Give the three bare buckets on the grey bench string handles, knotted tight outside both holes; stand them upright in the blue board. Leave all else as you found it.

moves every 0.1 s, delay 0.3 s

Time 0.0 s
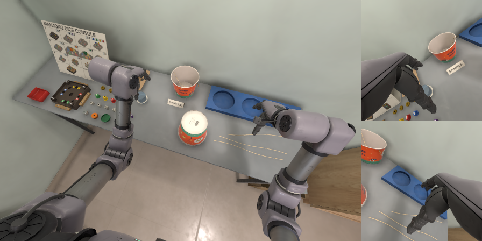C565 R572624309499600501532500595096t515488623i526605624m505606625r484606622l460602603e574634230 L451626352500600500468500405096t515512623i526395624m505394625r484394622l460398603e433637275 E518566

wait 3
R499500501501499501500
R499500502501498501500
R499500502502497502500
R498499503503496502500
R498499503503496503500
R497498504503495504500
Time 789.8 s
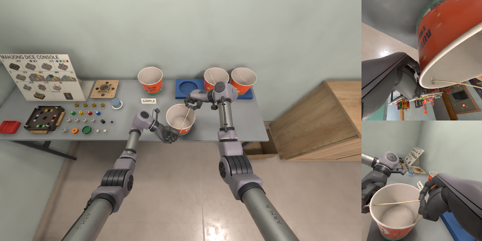C562 R512654355460591486422474556000t514542608i521548609m505545563r488543556l472540551e548622270 L501669319595486473491403520000t513457608i521452609m505455563r488457556l472460551e443633259 E500562

hold
hold
hold
L500501499
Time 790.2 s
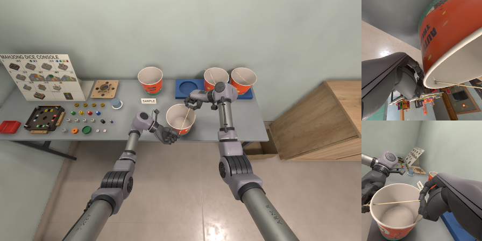C562 R511655355460591486422474556000t514542608i521548609m505545563r488543556l472540551e548622270 L500670318595486473491403520000t513457608i521452609m505455563r488457556l472460551e443634257 E500562

L499501498
L499502497
hold
L499501498
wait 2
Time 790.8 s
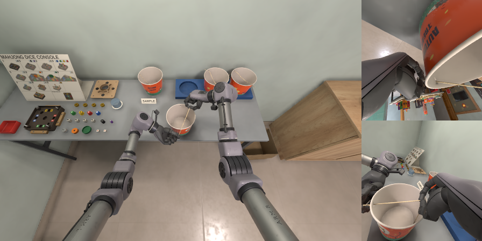C562 R511655354460591486422474556000t514542608i521548609m505545563r488543556l472540551e548623270 L500670317595486473491402520000t513457608i521452609m505455563r488457556l472460551e443635257 E500562

hold
R500499501
R500500499
R499501497
R499502496
R498502496
R498501496 Lt504492496i500507495
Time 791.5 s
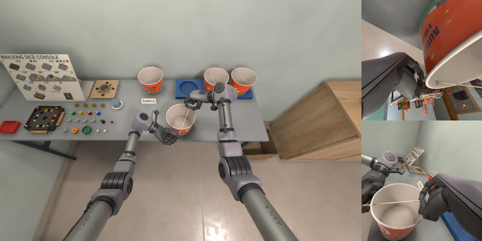C562 R511655354460591487422474557000t514542608i521548609m505545563r488543556l472540551e547623269 L500670317595486473491403520000t513457608i521452609m505455563r488457556l472460551e443635256 E500562

R499501497 Lt504496498i500503497m500501502r500501502l500501502
Lt503505500i500494500m500501506r500501505l501502505
Lt502510502i501488501m500503509r500504507l500501505
Lt502511502i501488501m500501508r500502507l500501505
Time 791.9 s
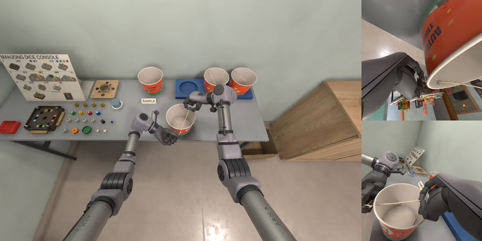C562 R510656352460591486422474556000t514542608i521548609m505545563r488543556l472540551e547625268 L500670317595486473491403521000t513456607i521452609m505455563r488457556l472460551e443635256 E500562

Lt501507501i501493501m500500506r500501506l500501505
hold
Ll500500502
hold
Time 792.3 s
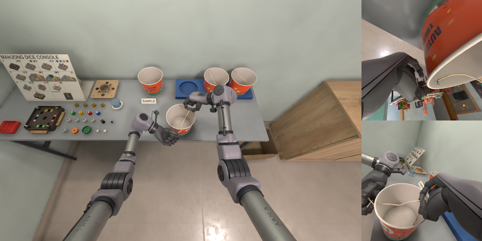C562 R510656352460591486422474556000t514542608i521548609m505545563r488543556l472540551e547625267 L500670317595486473491403521003t515467609i522440609m505457573r489460564l473462558e443635256 E500562

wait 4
L497501500
L493501500499499500500
R499498499500499500500 L489499500496495500500
R499496497500498501500 L487496500492489501500
R498493494500497502500 L489491499485479502500
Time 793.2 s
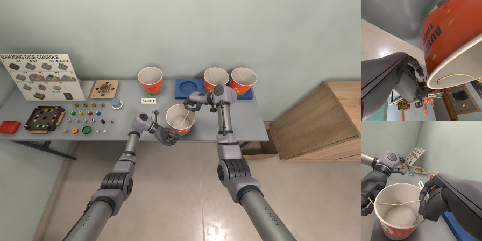C562 R511656352460591486422474556000t514542608i521548609m505545563r488543556l472540551e547625267 L499671317595486473491403521004t515467609i522440610m505457574r489460566l473462560e442635256 E500562

R498491492500497503500 L493486498480472503500
R498489491501496503500 L496483497477468503500
R498489491501496503500 L498482498476467502500
R497488492501495504500 L498481500474466502500
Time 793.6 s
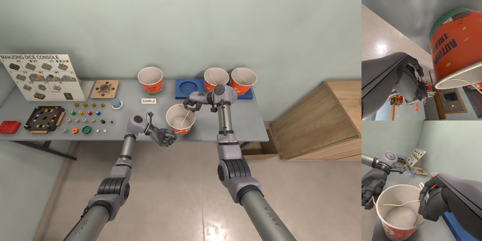C562 R510653351459590485420472554000t514542608i521548609m505545563r488543556l472540551e547625267 L494668318599486498487407534004t515467609i522440610m505457574r489460566l473462560e439642245 E500562

R497489491500495504500 L498482502473468502500
R497489491501495504500 L498483506470472501500
R497490490502496505500 L498484510468475498500
R496489490503495505500 L497485513466477497500
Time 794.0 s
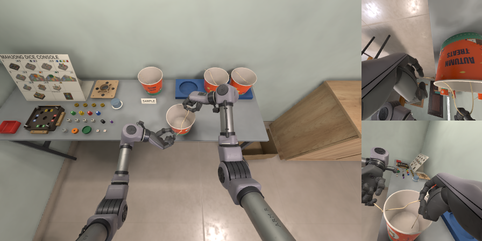C562 R509649347455588484419468548000t514542608i521548609m505545563r488543556l472540551e548626266 L493661319588498547470422555004t515467609i522440610m505457574r489460566l473462560e438648230 E500562

R497490489503495505500 L497486514465478496500
R497491490503495505500 L498487516464478496500
R497492491502496505500 L500489516464478496500
R497492493502496504500 L503492517464478495500
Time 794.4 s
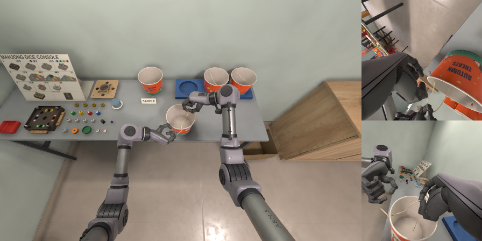C562 R507645343452586483418462543000t514542608i521548609m505545563r488543556l472540551e549628264 L491656324569521569448448568004t515467609i522440610m505457574r489460566l473462560e439647232 E500562

R498493494502496504500 L505494518465478495500
R498494494502497504500 L506495518467478495500
R499495495501497503500 L506496517470480496500
R499497496501498502500 L504498512477485497500
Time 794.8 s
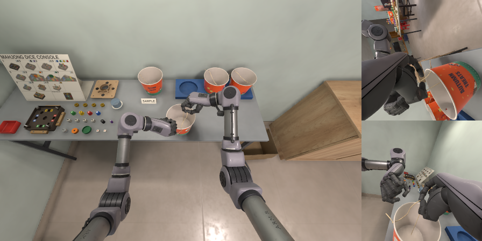C562 R506641339447583484418455536000t514542608i521548609m505545563r488543556l472540551e550630263 L490652331549555568424489564004t515467609i522440610m505457574r489460566l473462560e441643242 E500562

R499498498501498502500 L502498509485490498500
R499499498500499501500 L501499504493495499500
hold
hold
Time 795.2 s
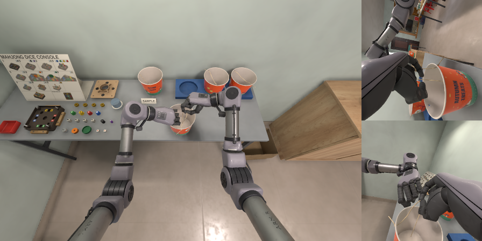C562 R505638337444581483419451531000t514542608i521548609m505545563r488543556l472540551e550630262 L492652337536578551409516539004t515467609i522440610m505457574r489460566l473462560e444638251 E500562

hold
hold
hold
hold
